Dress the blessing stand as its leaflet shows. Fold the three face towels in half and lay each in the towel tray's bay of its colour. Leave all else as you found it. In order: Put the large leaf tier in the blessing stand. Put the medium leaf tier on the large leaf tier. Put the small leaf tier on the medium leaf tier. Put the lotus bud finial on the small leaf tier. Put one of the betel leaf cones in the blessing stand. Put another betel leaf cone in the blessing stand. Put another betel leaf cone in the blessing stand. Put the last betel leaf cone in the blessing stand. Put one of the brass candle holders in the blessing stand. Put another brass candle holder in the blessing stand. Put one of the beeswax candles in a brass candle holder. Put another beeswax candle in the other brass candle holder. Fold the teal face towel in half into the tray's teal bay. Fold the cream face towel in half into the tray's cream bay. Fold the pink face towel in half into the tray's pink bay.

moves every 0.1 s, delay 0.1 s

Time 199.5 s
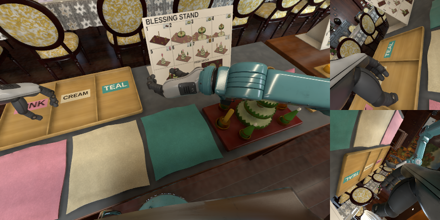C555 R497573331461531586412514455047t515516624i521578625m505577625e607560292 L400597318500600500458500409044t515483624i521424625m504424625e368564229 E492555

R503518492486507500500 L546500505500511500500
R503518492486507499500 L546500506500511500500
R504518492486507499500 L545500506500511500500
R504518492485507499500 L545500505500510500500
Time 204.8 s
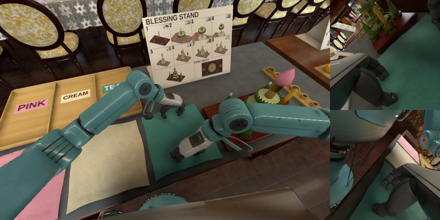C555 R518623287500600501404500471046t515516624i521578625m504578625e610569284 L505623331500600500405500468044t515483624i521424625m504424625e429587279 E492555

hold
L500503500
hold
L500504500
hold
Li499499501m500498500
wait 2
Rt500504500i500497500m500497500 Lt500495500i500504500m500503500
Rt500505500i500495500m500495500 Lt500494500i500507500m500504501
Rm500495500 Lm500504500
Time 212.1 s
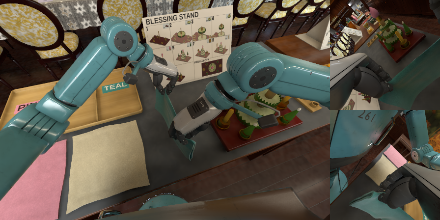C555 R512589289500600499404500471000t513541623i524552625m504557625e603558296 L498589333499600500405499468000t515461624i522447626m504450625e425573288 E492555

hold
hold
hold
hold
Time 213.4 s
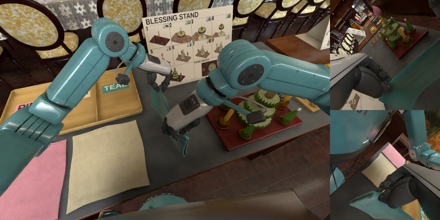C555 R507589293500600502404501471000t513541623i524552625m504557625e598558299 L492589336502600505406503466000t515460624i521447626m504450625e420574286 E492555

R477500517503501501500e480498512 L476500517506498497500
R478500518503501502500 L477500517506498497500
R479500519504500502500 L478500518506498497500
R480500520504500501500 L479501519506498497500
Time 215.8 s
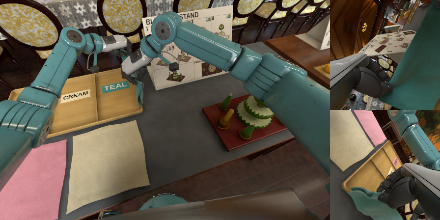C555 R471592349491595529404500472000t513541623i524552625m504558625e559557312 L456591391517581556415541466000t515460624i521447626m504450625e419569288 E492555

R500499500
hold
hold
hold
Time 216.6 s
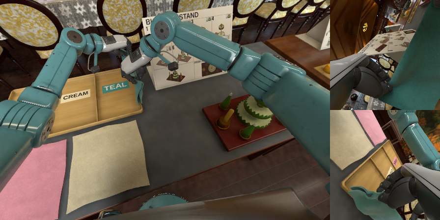C555 R470592350491595530404500472000t513541623i524552625m504558625e559557312 L456591392516581557416541466000t515460624i521447626m504450625e419569289 E492555

hold
hold
hold
hold
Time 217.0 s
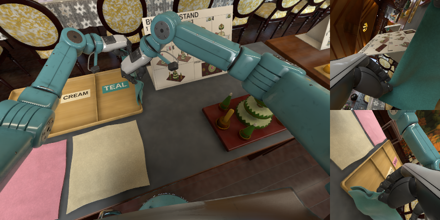C555 R470592350491595530404500472000t513541623i524552625m504558625e559557312 L456591392516581557416541466000t515460624i521447626m504450625e419569289 E492555

hold
R499502499 L499502500
R499504499e501500500 L499505500
R498508499500499500500 L499509500500500501500
R497510499 L498512500
R494511498 L495512499
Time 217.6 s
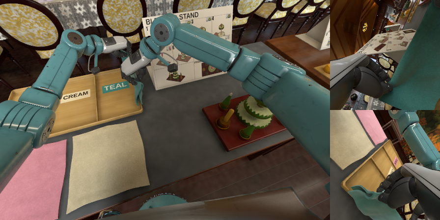C555 R470593349491595530404500471000t513541623i524552625m504558625e559557312 L455593392516581557415541466000t515460624i521447626m504450625e419569288 E492555

R491509497 L491511497
R488506495501500499500 L488507496
R486502494 L487503496
R486500494501500499500 L486501495
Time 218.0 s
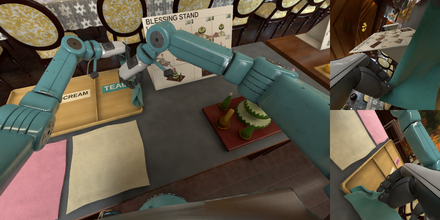C555 R467597348492595530404501471000t513541623i524552625m504558625e556559312 L452597391516581557415540466000t515460624i521447626m504450625e418571287 E492555

R486500495500500499500 L486501495
R485501495500500498500 L486502495
R485501494 L486502496
R486502494501500499500 L485503496
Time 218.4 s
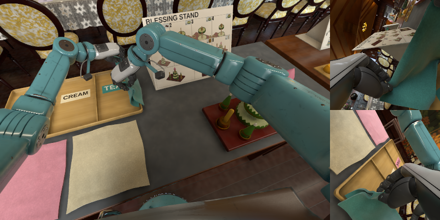C555 R461598346494595530404503471000t513541623i524552625m504558625e550558312 L447598389516581557415540466000t515460624i521447626m504450625e415573285 E492555

R486502495501500499500 L486503495
R486503495 L486504495
R486503494501500499500 L486505495
R487503495501500498500 L488505496
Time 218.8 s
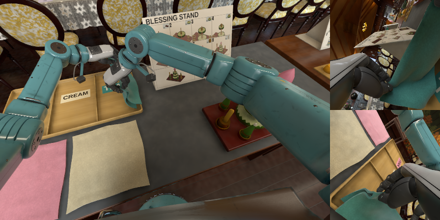C555 R455599344495595531404505471000t513541623i524552625m504558625e544558311 L441599387516581557415540466000t515460624i521447626m504450625e411574283 E492555

R489503496 L490504497
R491502497 L492503498
R494502497 L494502498
hold
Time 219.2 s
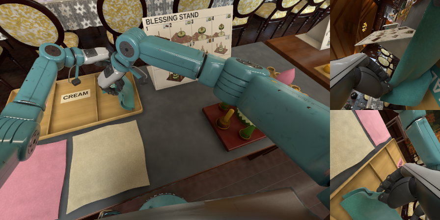C555 R451600343497595532404507471000t513541623i524552625m504558625e540557310 L436600385516581557415540466000t515460624i521447626m504450625e410574282 E492555

R499500499
hold
hold
R498501498500500499500e498494501 L498503499
R495503497e496492501 L496505498
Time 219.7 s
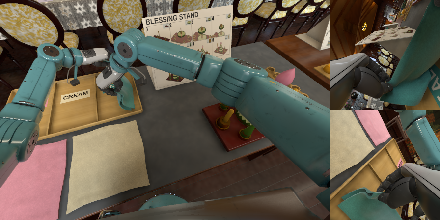C555 R450601343497595532404507471000t513541623i524552625m504558625e539558310 L436601385516581557415540466000t515460624i521447626m504450625e409574282 E492555

R492506497e493494500 L493507497
R490508496500500499500e491497498 L491509497
R489509495e489496498 L490511497501500500500
R489510495e489495498 L489512496
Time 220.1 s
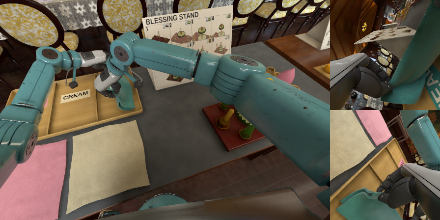C555 R447603342499595532405508471000t513541623i524552625m504558625e536555310 L433603384516581557415540466000t515460624i521447626m504450625e408575281 E492555

R489511495500500499500e488497496 L489512496
R489512496 L489513496
R490513496501500499500 L490514497
R491514496 L491514497
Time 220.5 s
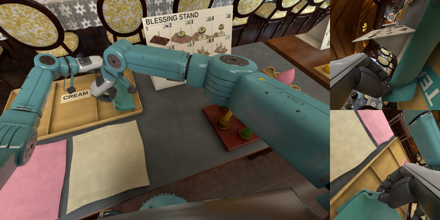C555 R443608340500595532405509471000t513541623i524552625m504558625e531554308 L429608382516580557415541466000t515460624i521447626m504450625e408577279 E492555

R492514496 L493515497
R493514496 L494515498
R495513498 L496514499
R496512498500499499500 L497513499
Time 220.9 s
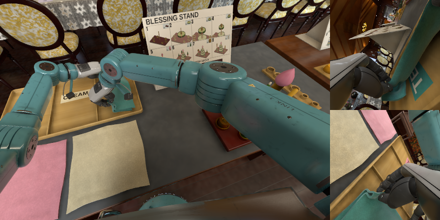C555 R440614339501595532405510472000t513541623i524552625m504558625e527557305 L425614381516580557415541466000t515460624i521447626m504450625e408577279 E492555

R496509498 L497510499
R497506498500500500500 L498506499
L500503500
hold
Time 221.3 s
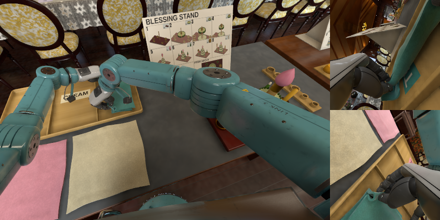C555 R438618339501595532405511471000t513541623i524552625m504558625e524559304 L424618381516580558415541466000t515460624i521447626m504450625e409577280 E492555

hold
hold
R497500499t505521491i496486493m500492496 L497500500t503477490i498517492m501507496
R494500498t504506497i497497497m500500498 L494499499t502492496i500504497m500497499
R490499496t502489501i498511500m500509500 L491498497499501500500t500509500i498488500m500486500
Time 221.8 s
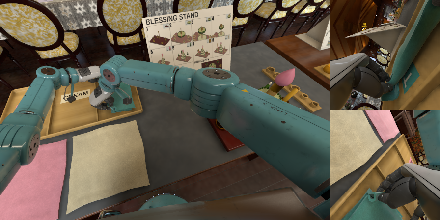C555 R438618339501595532405511471000t513541623i524552625m504558625e523559303 L424618381516580557415541466000t516461624i524447626m504449625e409577280 E492555

R487498495501500501500t502482502i497517500m500512500 L489497496t498516500i495483500m500486499
R485496495501500502500t503481502i497517500m500511500 L486495496t499518501i497483500m500483500
R486494495500500502500t501489501i498510500m500505500 L486494494t500510501i498491500m500491500
R489491495499500502500t500497500i500503500 L488491494i499497500m500496501
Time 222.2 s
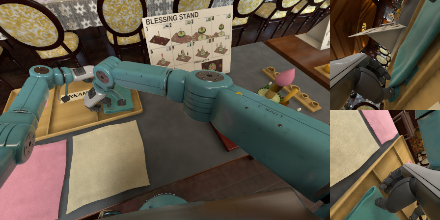C555 R433617337500595533405510471027t515526624i521567625m504569625e519559301 L419617379516581557415540466026t515474624i522432625m504434625e407576280 E492555

R491488494499500502500 L491489494i500501500
R495486493499500502500 L495486493498501502500t500499500m500501500
R499486492498500502500 L498486492497501503500
R501486493 L501486491496501503500e487499491
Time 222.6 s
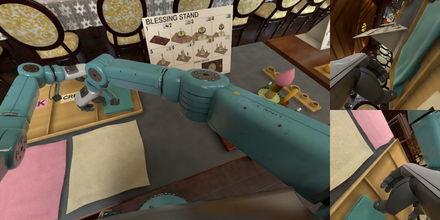C555 R429613334497595531404507471032t515523624i521571625m504570625e517557300 L415612377515582556414539466032t515477624i521430625m504430626e402576276 E492555

R502485492498500501500i500499500 L502486491496501503500
R503486491498500501500 L503486491497501502500
R503487490498500501500e511493508 L504488490497501502500
R504488490498500501500 L504488490496501502500
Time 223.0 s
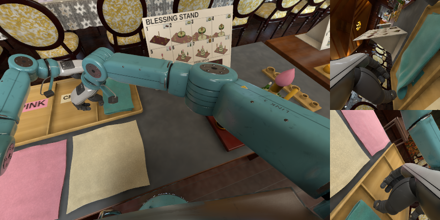C555 R430607330496596529404504471032t515523624i521570625m504570625e522555303 L415607373512585551412534465031t515476624i521430625m504430625e398576273 E492555

R504488489497500501500 L504488489496501502500
R505489489 L504488489496501503500
R505489488498500500500e508491505 L506490488495501503500
R505490488497500500500e509487506 L505490488495501502500
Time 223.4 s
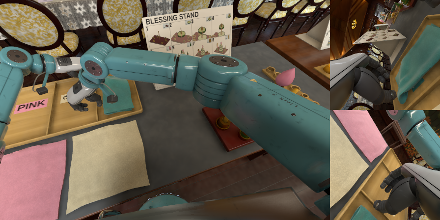C555 R431601325494596526404502471032t515523624i521570625m504570625e526553306 L417602368510588546411528465031t515476624i521430625m504430625e394576270 E492555

R505491488e508491505 L506490488496501502500
R505492489497500500500e508495504 L505492489496501502500
R504492490 L504493491497501502500
R503494493 L503494493498501501500
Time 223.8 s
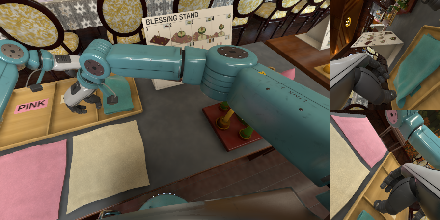C555 R434598320494597523404501471032t515523624i521570625m504570625e529549308 L419598363507591541409523464031t515476624i521430625m504430625e391574269 E492555

R502497495499500501500 L502496496498500501500
R501498498 L501498498
hold
R500500500
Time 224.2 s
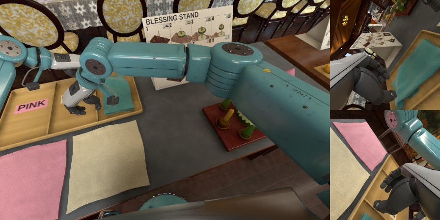C555 R435596318493597521404500471032t515523624i521570625m504570625e531548309 L420596361505592538409520464031t515476624i521430625m504430625e390574268 E492555

hold
hold
B501504500
B502516500
B504532501
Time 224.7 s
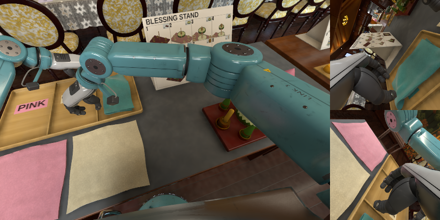C555 R434596318493597521404499471032t515523624i521570625m504570625e531548309 L420596361505592538409520464031t515476624i521430625m504430625e390574268 E492555

B505543502
B506546502
B505539501
B503525500
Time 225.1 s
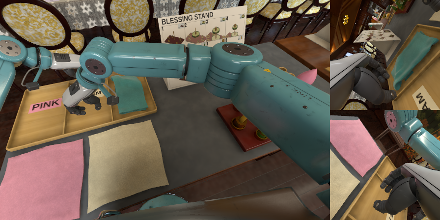C555 R435596318493597521404500471032t515523624i521570625m504570625e532548309 L420596361506592538409520464031t515476624i521430625m504430625e391574268 E492555

hold
R503499500500500500500
hold
L500500500
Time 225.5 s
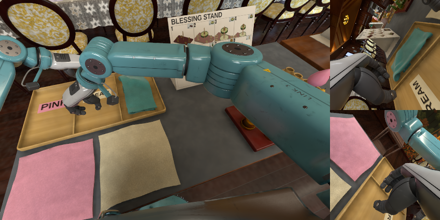C555 R435596318493597521404500471032t515523624i521570625m504570625e531548309 L420596361506592538409520464031t515476624i521430625m504430625e390574268 E492555

hold
hold
hold
R503502503500500499500t500504500i500498500m500496500 L504502503t500496500i500504500m500504500
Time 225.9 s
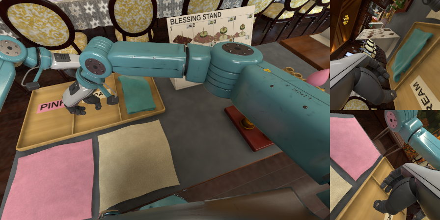C555 R435596318494598521404500471032t515523624i521570625m504570625e531548309 L420596361505592538409520464031t515476624i521430625m504430625e390574268 E492555

R508505507500500498500i500496500 L508504506501500500500i500503500m500501500
R513508512500500497500t500501500i500501500m500501500 L514507510502500501500t501487497i500508498m500504499
R517510515500500496500t500507498i500496499m500498499 L518509513502500501500t500499500i500501500m500501500
R519512516500500496500t500501500i500499500m500498500 L521510516502500501500t500492498i500506499m500504499
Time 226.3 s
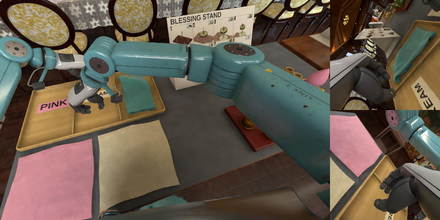C555 R438598321496598521404502471026t515526624i521567625m504568625e533549310 L423598363505592539409520464022t516471624i521434625m504433625e393574270 E492555

R521513517501500496500t500505499i500497500m500498500 L522511517503500501500t499504501i500498501m500501500
R522513519501501495500t501513496i499492498m500496499 L523512517503500501500
R521513519500501495500t500498501i500500501m500500501 L523512517503500500500m500499501
R520514518500500495500t500501500i500499500m500499500 L522513516503500500500
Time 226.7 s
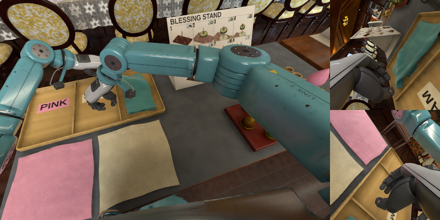C555 R447603328502597522405509471016t515533623i521563624m504565625e537551311 L433602370504591542409520465019t515470624i521435625m504435625e400576275 E492555

R519516517500500494500t499492502i500504501m500501500 L520514516503501501500
R517520516501500493500m500501500 L517518515504501501500
R513522513501500493500 L514522513504501500500
R508524509 L510524508
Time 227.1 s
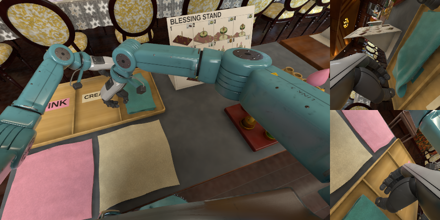C555 R455610336511597522406517472020t515530624i521565625m504565625e539553311 L441609377504589546408521467022t515471624i521434625m504434625e408576280 E492555

R504523505e497507497 L505522504
R502518502e498505498 L502518501
R501511500e498504499 L500511500
R500506499e499504500 L500506500
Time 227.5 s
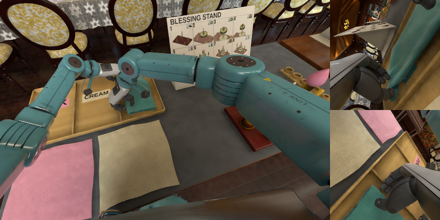C555 R458619338514596523406520472022t515528624i521565625m504566625e537556310 L444618380504588548408522468022t515472624i521434625m504434625e413578281 E492555

R500502500
hold
hold
hold
